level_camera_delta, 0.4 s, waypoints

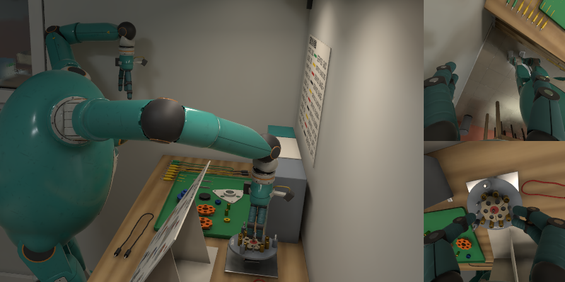R 160 584 1059, 2 100 7, -24 8 -97, 61, tips 0 -41 141, 12 38 139, -12 37 139. L -315 392 1760, 0 100 0, 34 0 -94, 126, tips 0 75 145, 12 -74 147, -12 -74 147. Base. Camera 691, 2 31 95, 100 -7 0

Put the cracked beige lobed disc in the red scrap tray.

R500516500500500500498t500502496i500501500m500501500 L500501499499500500500 B500500500
